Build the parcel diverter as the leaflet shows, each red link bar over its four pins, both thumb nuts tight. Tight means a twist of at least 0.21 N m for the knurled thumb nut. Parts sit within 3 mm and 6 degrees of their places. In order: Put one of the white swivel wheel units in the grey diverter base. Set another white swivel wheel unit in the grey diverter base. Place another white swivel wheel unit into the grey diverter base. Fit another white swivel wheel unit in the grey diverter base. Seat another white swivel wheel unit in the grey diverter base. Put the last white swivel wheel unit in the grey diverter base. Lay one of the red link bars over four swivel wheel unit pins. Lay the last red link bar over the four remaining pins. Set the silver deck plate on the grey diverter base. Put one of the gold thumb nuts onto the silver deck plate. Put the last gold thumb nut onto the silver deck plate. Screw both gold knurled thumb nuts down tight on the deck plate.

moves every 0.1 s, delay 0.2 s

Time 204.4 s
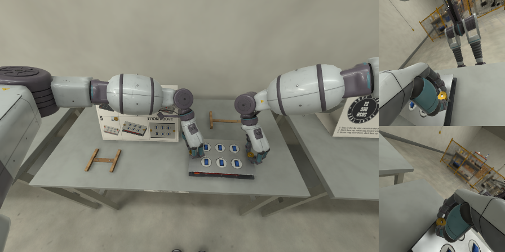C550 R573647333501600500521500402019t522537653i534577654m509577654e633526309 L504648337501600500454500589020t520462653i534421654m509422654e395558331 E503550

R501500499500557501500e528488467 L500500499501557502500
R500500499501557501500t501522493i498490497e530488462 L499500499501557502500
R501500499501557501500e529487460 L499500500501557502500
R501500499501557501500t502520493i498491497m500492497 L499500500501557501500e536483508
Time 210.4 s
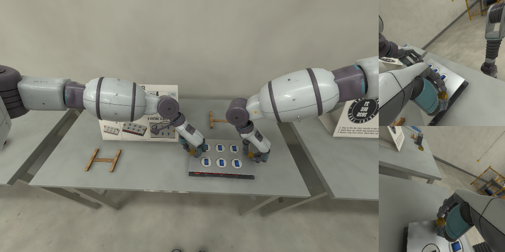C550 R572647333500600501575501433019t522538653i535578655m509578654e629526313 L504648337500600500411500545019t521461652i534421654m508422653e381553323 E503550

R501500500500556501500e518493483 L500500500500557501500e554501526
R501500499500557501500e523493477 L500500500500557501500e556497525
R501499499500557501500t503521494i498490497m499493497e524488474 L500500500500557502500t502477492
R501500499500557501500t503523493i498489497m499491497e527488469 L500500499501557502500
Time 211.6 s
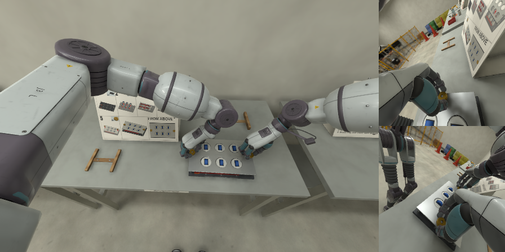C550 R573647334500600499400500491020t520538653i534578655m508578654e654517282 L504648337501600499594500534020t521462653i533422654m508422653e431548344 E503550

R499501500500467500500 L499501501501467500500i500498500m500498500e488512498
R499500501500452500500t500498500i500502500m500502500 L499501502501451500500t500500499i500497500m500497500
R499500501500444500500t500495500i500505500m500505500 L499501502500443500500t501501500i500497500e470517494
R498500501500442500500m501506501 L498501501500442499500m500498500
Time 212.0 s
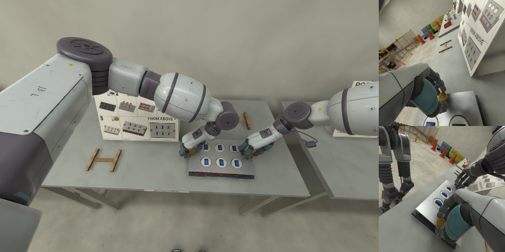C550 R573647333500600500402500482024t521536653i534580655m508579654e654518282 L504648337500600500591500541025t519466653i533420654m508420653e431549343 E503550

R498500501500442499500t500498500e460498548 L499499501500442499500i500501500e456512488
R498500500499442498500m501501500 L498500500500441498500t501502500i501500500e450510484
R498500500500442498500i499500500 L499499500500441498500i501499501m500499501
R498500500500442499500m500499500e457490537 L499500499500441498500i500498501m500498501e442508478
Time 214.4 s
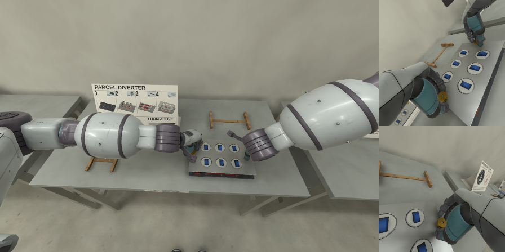C550 R572647333500600499567500574033t521531653i533585655m509585655e633512307 L504648337500600499454499411033t522469653i534415655m509415654e376582310 E503550

R501500499501488501500t500506500i500495500m500495500 L501500500501487501500t500496500i500505500m500505500
Rt500504499i500498499m500499499 Lt500501500i500500499m500504500
R499500500t501512497i499493498m499496498 Lt501488497i499505498m499504498
Rt502520493i498489496m499492496 L500500500t502476492i498511497m499508496
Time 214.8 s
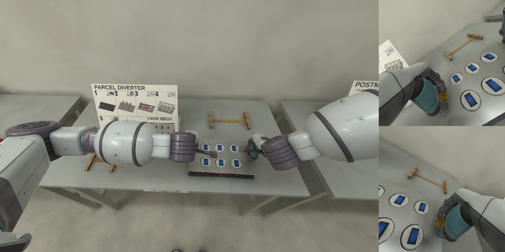C550 R572647333500600500532500595023t521536654i534580655m509579655e642511296 L503648337501600500493500400024t521465654i534421655m509420654e384592313 E503550

Rt502520493i498489496m500490496 Lt503469489i498515496m499511495
Rt502518495i499488497 Lt503470489i498515495e500512493
Rt502515496i499490497m500492497 Li498516495m500511496e500521486
Rt502516495i499490497 Lt504472490i497515495m500510496e501526483
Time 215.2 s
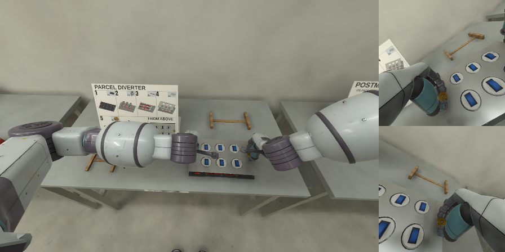C550 R572647333500600500532500595020t521539653i533579655m509579654e643511296 L504648337500600500494500400020t521462653i534421654m509423653e386593313 E503550

Rt502516496m499493498 Lt504473491i497514496m500509496e502524483
Rt502515496 Lt504475492i498513496m499508497e503525483
Ri498491498 Lt504480494i498511497m500505498e503522484
Rt502514496i498492498m500494498 Lt503483495i498509497m500504498
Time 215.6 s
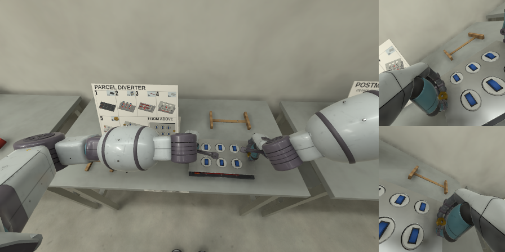C550 R573647333500600500532500595020t521538653i534578655m509578654e643511295 L504648337500600500493500400019t520462653i534421654m509423653e386602307 E503550

Lt503481495i498510497m500505498
Rt501513497
Rt501512497i499492498m500495498 Lt503480494
hold
Rt501511497i499493498
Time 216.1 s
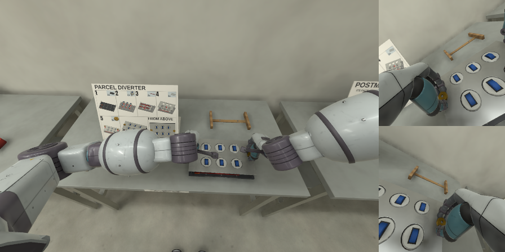C550 R573647333500600500532500595020t521538653i534578655m509578654e643511296 L504648337500600500493500400020t521463653i534421654m509423653e387608303 E503550

R499500500500505500500 L500500501500506500500
R499500500500515500500 L500500501500516500500
R499500500500530500500 L500500501500530500500
R498500501500545500500t503512497i498492498m500494498 L499500501500544500500
R498500501500551500500t503514496i498492497 L499500501499551499500e461455498
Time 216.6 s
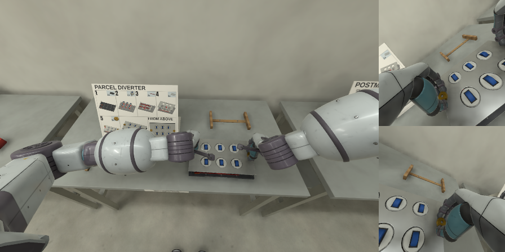C550 R572647333499600500545500589020t520538653i534578655m509579654e642512298 L504648337499600500479500402020t521463653i534421654m508423653e384606302 E503550

R498500500500549500500t503515496i498491497m500493497 L499500500499549499500
R498500500499545500500 L499500500499546499500t503480494i498512497m500506498
R499500500499542499500t503516496m499492497e487516515 L500500500498542499500t502480494
R499500500499539499500t503516495i499490497m499491497 L500500500498538498500i498512496
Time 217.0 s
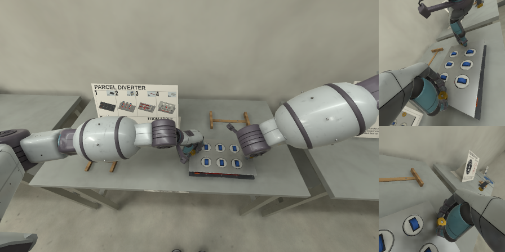C550 R573647333499600501591501541020t521538653i534578655m509579654e634520307 L504648337498600501422499437020t522462653i534421655m508423653e371590302 E503550

R499500500499536500500t503517495 L500500500498536498500t502481494
R499500500499535500500i498489497 L499500500499536499500e508471521
R499500500499536500500e492499507 L500500500499535500500
R499500500499536500500 L500499500499535500500
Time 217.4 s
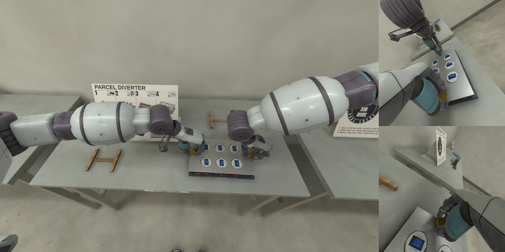C550 R572647333499600501599501488019t521539653i534578655m509579654e630526312 L504648337500600501401500488019t521462653i534421654m508423654e369577307 E503550

R499499500500538500500 L499499500499538500500t502480494e523495520
R500500499500542500500t502515495m500492497 L499500500499542501500e530495524
R500500499499546501500e505498495 L500500500499545501500
R500500499499551501500 L500500499499550501500
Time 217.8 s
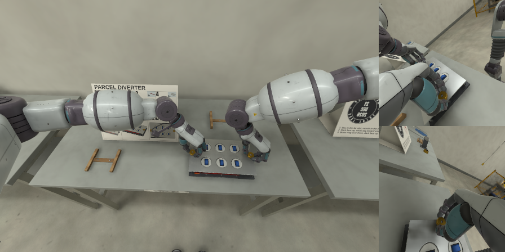C550 R572647333500600501579500439020t522539653i534579655m509578654e629527313 L504648337501600501408500539019t521461653i534421654m508422654e376571315 E503550

R500500500500554501500t501517496i499490497m500494498e512491488 L499500499500555501500e550499531
R500500499500556501500t501518495e519492482 L500500499500557502500
R501499499500557501500e521489478 L500499500501557502500
R501500499500557501500e524489474 L499500499501557502500
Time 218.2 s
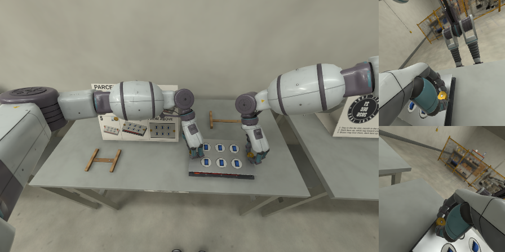C550 R572647333501600501517500402020t522537653i534578655m509577654e632526310 L504648337502600500458501591019t520462653i534421654m508422654e392571326 E503550

R501500499500557501500t501517495e528489468 L499500499501557502500
R500500499500557502500e528487465 L499500499501557502500
R501500498501557502500t501516496i498492497m500495498 L499500500501557502500
R501500498501557501500 L498500500501558502500e534482512
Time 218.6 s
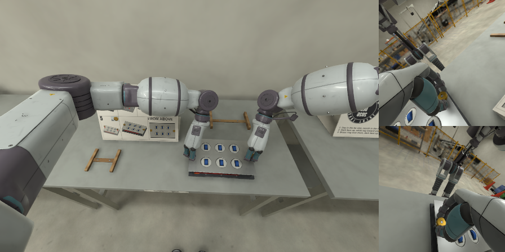C550 R572647333501600500439500420020t521537653i534577655m509578654e641521300 L504648337502600499538500593019t520462653i534422654m508423654e412567336 E503550

R501500498501555501500t501512497i498494498m500496498 L498500500501555501500t503484496i498509498m500505498e528477510
R500500499501544501500t502504499i500498500m500498499 L498500500501544501500t501494499i499503500m500501500e521472508
R500499499501529501500t502499500i501500500m500499500 L498500501501530501500t500499500i500499500m500499500
R499500499501506501500t501499500m500499500 L498500501501507501500t500499499
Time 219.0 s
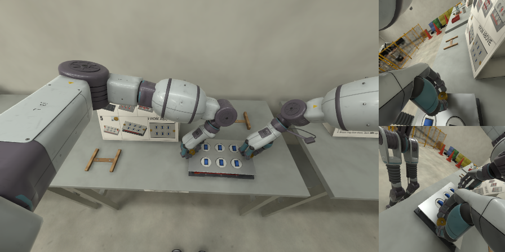C550 R572647334500600499401500487020t520538653i534578655m509579654e652517285 L504648337500600499592500538020t520463653i534422654m508423654e426561341 E503550

R499500499501484500500t501499500i500501500m500500499 L498500501501484500500t500499499i500499499m500498500
R499501500500463500500t501499500 L499501501501463500500t500499499i500498500m500498500e487514496
R499500501500450500500t501497500i500503500m500503500 L499501502501449499500t501500499i500496500m500496500
R499501501500443500500t500495500i499506500m500505500 L499501502501443499500t501502500i500496500m500496500e470517491
